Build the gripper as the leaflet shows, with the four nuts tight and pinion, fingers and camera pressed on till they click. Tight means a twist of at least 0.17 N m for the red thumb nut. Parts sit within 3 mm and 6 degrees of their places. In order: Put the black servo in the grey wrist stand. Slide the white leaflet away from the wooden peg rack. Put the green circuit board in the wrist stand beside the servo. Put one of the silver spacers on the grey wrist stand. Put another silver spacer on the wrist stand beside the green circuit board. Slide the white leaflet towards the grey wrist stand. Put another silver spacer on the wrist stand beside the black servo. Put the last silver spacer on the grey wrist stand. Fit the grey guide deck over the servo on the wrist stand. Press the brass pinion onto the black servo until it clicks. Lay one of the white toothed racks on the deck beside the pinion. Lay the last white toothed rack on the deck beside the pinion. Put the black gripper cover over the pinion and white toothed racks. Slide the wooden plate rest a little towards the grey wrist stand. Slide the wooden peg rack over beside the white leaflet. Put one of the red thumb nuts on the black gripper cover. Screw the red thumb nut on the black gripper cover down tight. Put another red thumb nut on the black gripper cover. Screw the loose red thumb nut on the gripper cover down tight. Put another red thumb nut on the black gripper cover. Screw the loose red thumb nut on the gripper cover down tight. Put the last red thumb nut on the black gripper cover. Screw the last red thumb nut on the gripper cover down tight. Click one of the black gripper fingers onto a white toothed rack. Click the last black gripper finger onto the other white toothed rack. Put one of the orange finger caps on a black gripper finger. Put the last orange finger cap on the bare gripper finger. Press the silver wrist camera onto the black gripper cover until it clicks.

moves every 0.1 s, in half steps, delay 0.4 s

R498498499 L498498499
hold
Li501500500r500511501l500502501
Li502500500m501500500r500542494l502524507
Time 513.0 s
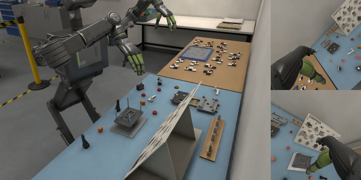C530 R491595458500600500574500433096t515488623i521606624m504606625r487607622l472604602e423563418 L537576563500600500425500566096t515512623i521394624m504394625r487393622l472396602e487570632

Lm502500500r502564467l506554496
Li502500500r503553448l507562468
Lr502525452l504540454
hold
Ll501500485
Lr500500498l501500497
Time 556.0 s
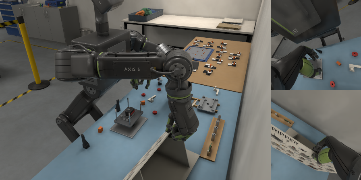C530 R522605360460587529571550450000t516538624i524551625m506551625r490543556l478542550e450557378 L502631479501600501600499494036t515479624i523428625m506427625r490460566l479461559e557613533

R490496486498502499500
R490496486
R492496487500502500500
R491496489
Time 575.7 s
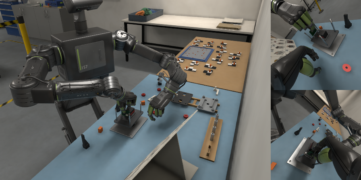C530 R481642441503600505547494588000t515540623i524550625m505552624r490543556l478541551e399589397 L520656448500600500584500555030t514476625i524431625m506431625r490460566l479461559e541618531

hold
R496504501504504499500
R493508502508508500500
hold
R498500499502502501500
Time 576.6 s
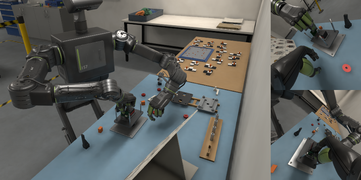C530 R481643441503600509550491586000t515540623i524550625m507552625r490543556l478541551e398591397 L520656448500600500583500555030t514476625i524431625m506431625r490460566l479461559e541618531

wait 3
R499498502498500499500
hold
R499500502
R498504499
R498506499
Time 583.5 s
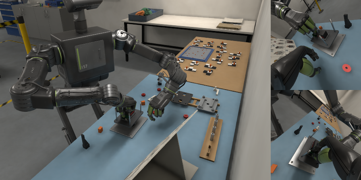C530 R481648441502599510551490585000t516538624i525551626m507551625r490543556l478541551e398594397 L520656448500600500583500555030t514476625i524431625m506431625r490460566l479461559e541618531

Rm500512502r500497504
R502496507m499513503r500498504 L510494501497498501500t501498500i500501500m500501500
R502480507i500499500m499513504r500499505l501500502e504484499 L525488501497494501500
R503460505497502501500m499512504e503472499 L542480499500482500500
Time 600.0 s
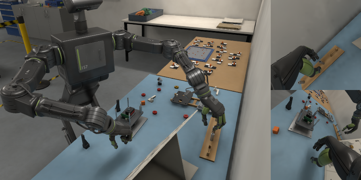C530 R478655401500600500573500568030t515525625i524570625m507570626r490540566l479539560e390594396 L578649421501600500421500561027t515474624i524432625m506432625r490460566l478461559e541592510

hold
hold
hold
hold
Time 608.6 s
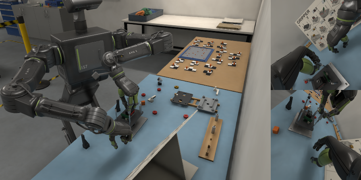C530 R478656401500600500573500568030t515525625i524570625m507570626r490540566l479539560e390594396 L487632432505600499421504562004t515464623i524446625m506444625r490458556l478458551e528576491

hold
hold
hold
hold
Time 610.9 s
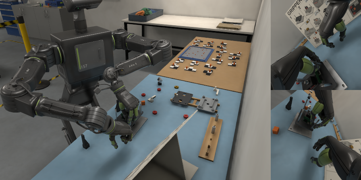C530 R478655401500600500573500568030t515525625i524570625m507570626r490540566l479539560e390594396 L487649432505600499421504562004t515465624i524447625m506444625r490457556l478458551e527585489

Lt500504500i499491500m501494500r500501504l500501504
Lt501500500i499498500m501499500r500503504l500501503
L501490504r500501505l500499504
L501476503l501501505
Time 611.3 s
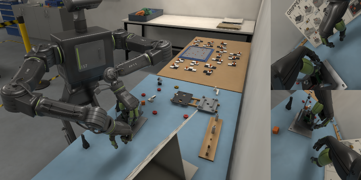C530 R478655401500600500573500568030t515525625i524570625m507570626r490540566l479539560e390594396 L487649432505600499421504562016t514470624i525440625m506438625r490458556l478459551e527585489

R498490508 L501462503
R491478516 L499452504r500500502
R481466526 L499446504r500500501
R474460536 L499446502e499468504
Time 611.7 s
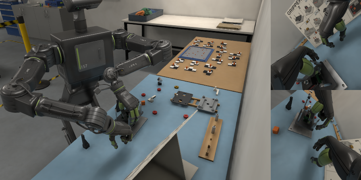C530 R478655401500600500573500568030t515525625i524570625m507570626r490540566l479539560e390594396 L487648432505600499421504562022t515472624i524435625m507435625r490461563l478460556e527584489

R473466540 L499450502e497468503
R473480538 L499458502
R478492531 L501466503
R485500522502500501500 L501476503
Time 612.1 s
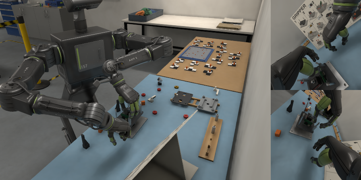C530 R475650405501600500573500568030t515525625i524570625m507570626r490540566l479539560e385591396 L487637432505600499421504562022t515472624i524435625m507435625r490460566l479461559e528578490

R491504514 L499484502
R495504509
R498500508
hold
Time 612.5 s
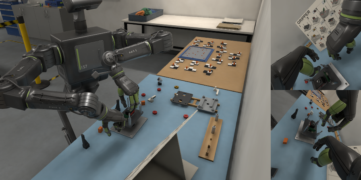C530 R470647412501600500573499568030t515525625i524570625m507570626r490540566l479539560e380590396 L487629432505600499421504562022t515472624i524435625m507435625r490460566l479461559e528574491

hold
hold
B502500504
B509502515
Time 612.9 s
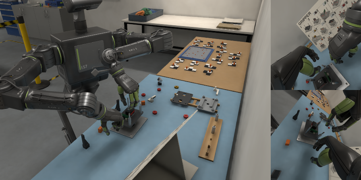C530 R469648413500600501573499568030t515525625i524570625m507570626r490540566l479539560e379590396 L487628432504600499421504562022t515472624i524435625m507435625r490460566l479461559e527574491

B518504531
L509502499500500500500 B527507546
L509502499 B533509558
B537510565
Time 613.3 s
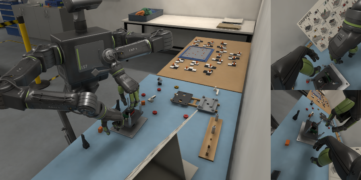C530 R471647413501600501572499570030t515525625i524570625m507570626r490540566l479539560e383590394 L489627433505600499420505560022t515472624i524435625m507435625r490460566l479461559e529574492

B539510567
B538510566
B534509561
B529508551
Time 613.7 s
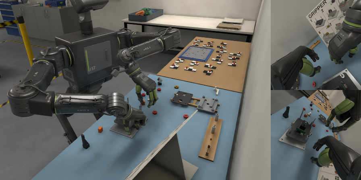C530 R500648415500600501559499581030t515525625i524570625m507570626r490540566l479539560e416590381 L515628437505600500411504546022t515472624i524435625m507435625r490460566l479461559e543574503

B522506537
B513503522
hold
hold
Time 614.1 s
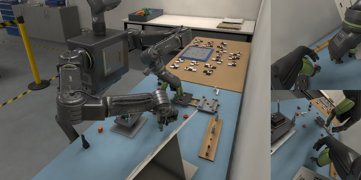C530 R531648422500600501543499590030t515525625i524570625m507570626r490540566l479539560e453590374 L541628447505600501404504529022t515472624i524435625m507435625r490460566l479461559e557574516

hold
hold
hold
hold
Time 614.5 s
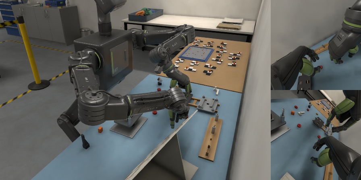C530 R536648425500600501540499592030t515525625i524570625m507570626r490540566l479539560e461590373 L545628450505600501403505525022t515472624i524435625m507435625r490460566l479461559e559573520

hold
hold
R495482494500502500500 L485494508500508500500t500504500i500496500m500496500
R497466484497506501500 L475490513500516500500
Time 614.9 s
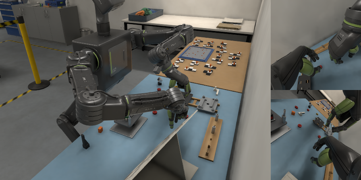C530 R537648425500600501540499592030t515525625i524570625m507570626r490540566l479539560e461590373 L546628449505600501403504525022t515472624i524435625m507435625r490460566l479461559e559574520

R493446475495516503500 L470490516499528502500
R492432466492526504500 L467494517499538502500
R491422462492534506500 L464500520499548502500
R490422457489542507500e472450495 L462508520499554502500
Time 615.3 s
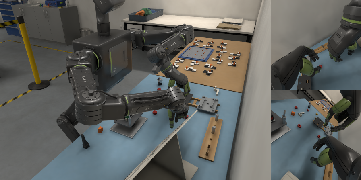C530 R536645423500600500542500591030t515525625i524570625m507570626r490540566l479539560e460588373 L543627450505600501405504531027t515474624i524432625m507432625r490460566l479461559e559573520

R490426457489546509500e475450499 L460516519499554502500
R492428458491548510500e479452502 L460522519501556503500
R491430455490548512500 L465528518501556503500
R492428453490546512500 L470530516501554503500
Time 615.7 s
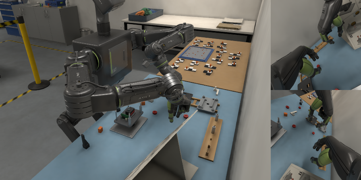C530 R534629414495600495563507577030t515525625i524570625m507570626r490540566l479539560e453579371 L535628453504600499421503562030t515476624i524431625m507431625r490460566l479461559e562574529

R490430451492546512500 L472532514501552503500e504520539
R488428444494546513500 L477530512499548502500e503516537
R488426438496546513500 L482526509499542502500
R487426435496546513500 L487520508499534502500
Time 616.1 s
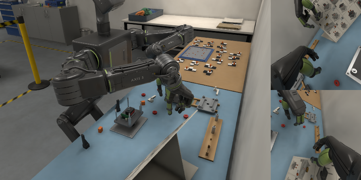C530 R532613403485598492585517549030t515525625i524570625m507570626r490540566l479539560e449570371 L527634457502600499454502589030t515476624i524431625m507431625r490460566l479461559e564579538

R486434431498546514500e505464512 L489518507501526503500
R485442428498546514500e508466513 L490518505501518503500
R485452428498546514500e510470514 L492516506500512500500
R483464428500546515500 L492512506500508500500
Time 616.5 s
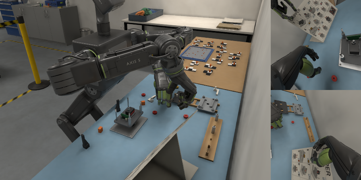C530 R529598389473596497595527516030t515525625i524570625m507570626r490540566l479539560e447562373 L523640458501600499484501599030t515476624i524431625m507431625r490460566l479461559e564582544

R482474423502546513500 L494506505500506500500
R483488421502546513500 L497504501
R483504421502544513500
R482516423503538511500
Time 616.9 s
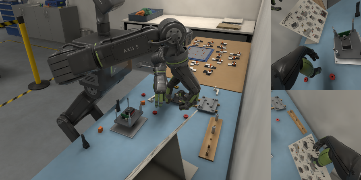C530 R525587373464593509591537482030t515525625i524570625m507570626r490540566l479539560e449556376 L521644459500600500495500600030t515476624i524431625m507431625r490460566l479461559e564584545

R483524434504530508500
R487528448503522505500
R491526463501514504500 L497498503
R493520475499510502500
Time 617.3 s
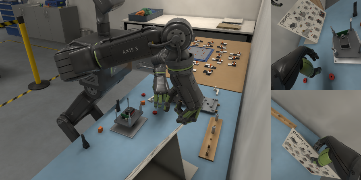C530 R521588356461589524577546455030t515525625i524570625m507570626r490540566l479539560e454556377 L521644459500600500497500600030t515476624i524431625m507431625r490460566l479461559e564585545

R494514486
R495508490500502500500
R497504495
R498502499
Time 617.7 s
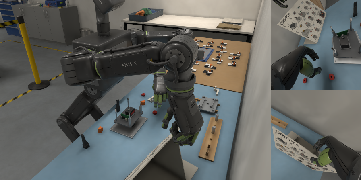C530 R519594346461587531569550447030t515525625i524570625m507570626r490540566l479539560e456559376 L521644459500600500496500600030t515476624i524431625m507431625r490460566l479461559e564585545

R499500502
hold
R499498504
hold
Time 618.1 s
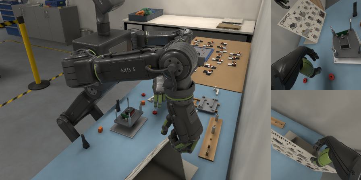C530 R519596344462587532568550446030t515525625i524570625m507570626r490540566l479539560e456560376 L521644459500600500496500600030t515476624i524431625m507431625r490460566l479461559e564585545

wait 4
R494508506e492498498
R489520509
R486528512
R485530514
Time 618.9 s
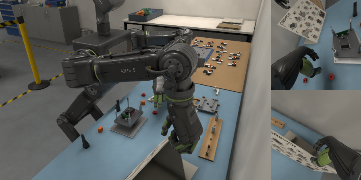C530 R519596344462587532568550446030t515525625i524570625m507570626r490540566l479539560e456561376 L521644459500600500496500600030t515476624i524431625m507431625r490460566l479461559e564585545

R486528512
R488524511
R493512508
hold
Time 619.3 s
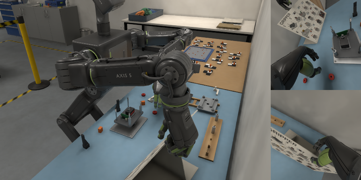C530 R516602346462587532568550446030t515525625i524570625m507570626r490540566l479539560e450563374 L521644459500600500496500600030t515476624i524431625m507431625r490460566l479461559e564585545

hold
Rt500508500i500495500m500494500
hold
Ri500495500m500494500
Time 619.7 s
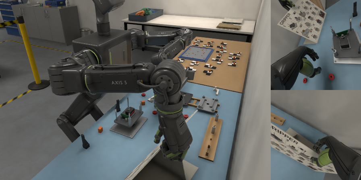C530 R515606347462587532568550446030t515525625i524570625m507570626r490540566l479539560e447564373 L521644459500600500496500600030t515476624i524431625m507431625r490460566l479461559e564585545

Rt500506500i500495500m500494500
Rt500506500i500495500m500494500
Rt500506500i500495500m500494500
Rt500506500i500494500m500494500
Rt500506500i500494500m500494500
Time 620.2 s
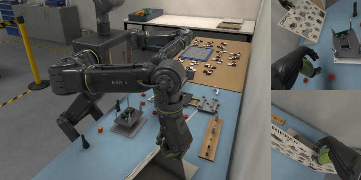C530 R515605347462587532568550446015t515533625i524564626m507563626r490540566l479539560e447564373 L521644459500600500496500600030t515476624i524431625m507431625r490460566l479461559e564585545

Rt500501499i500494500m500494499
Ri500494500m500495499
Rt501507498i499498499m500497498
Rt501514496i499497498m499495498r500500498l500500498
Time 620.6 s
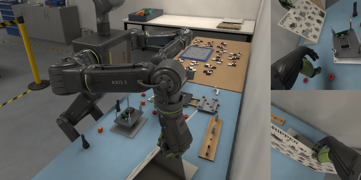C530 R515605347462587532568550446003t515538625i524557626m507555626r490540566l479539560e447564373 L521644459500600500496500600030t515476624i524431625m507431625r490460566l479461559e564585545

Rt502521493i498495497m499493496r500500497
Rt502521492i499494497m499492496l501500497
R499496502i498493497m499491495r500500497
R501494503t502519493r500500497l501501498
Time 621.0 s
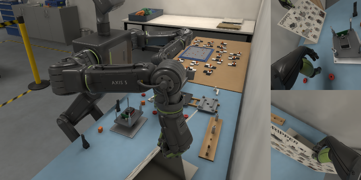C530 R515606347462587532568550446000t515539625i523553625m507553626r490540566l479539559e448564373 L521644459500600500496500600030t515476624i524431625m507431625r490460566l479461559e564585545

R503494509l501501498
R504494514t502518493r500500497l500500498
R505494516i499492497l500500498
R505494516500498500500
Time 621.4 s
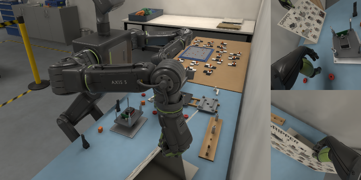C530 R515605347462587532568550446000t515541625i523554625m506554626r490540562l479540556e448564373 L521644459500600500496500600030t515476624i524431625m507431625r490460566l479461559e564585545

R507494517m499490495r500501497l500501498
R507496517
R507498517
R507496517500498500500r499501499l500501498
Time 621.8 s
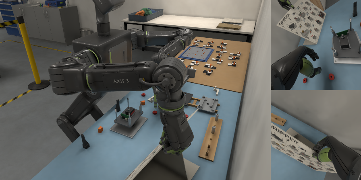C530 R516605350461587532569550447000t514541625i523554625m506554626r490540559l479540554e448564373 L521644459500600500496500600030t515476624i524431625m507431625r490460566l479461559e564585545

R507494519
R508496521
R509496519r500502499
R509496519500498500500e507492504
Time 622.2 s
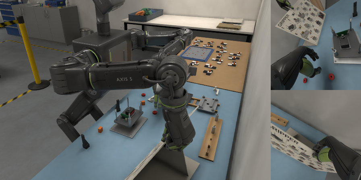C530 R518605353461587531569550448000t514541625i524554625m506554626r490541557l479541552e449564373 L521644459500600500496500600030t515476624i524431625m507431625r490460566l479461559e564585545

R510496522
R510496522
R510496522500498500500
R510496522
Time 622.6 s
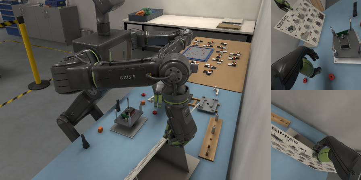C530 R520605356461587531570550449000t514541625i524554625m506554626r490543556l478542551e449563373 L521644459500600500496500600030t515476624i524431625m507431625r490460566l479461559e564585545

R509496524500498500500
R511496524500498500500
R511496524500498500500
R511496526
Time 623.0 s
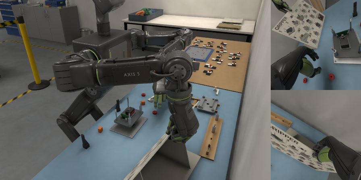C530 R522605361460587530570550449000t514541625i524554625m506554626r490543556l478542551e451562374 L521644459500600500496500600030t515476624i524431625m507431625r490460566l479461559e564585545

R512496527500498500500
R512496527500498500500
R511496526500498500500
R511496526500498500500
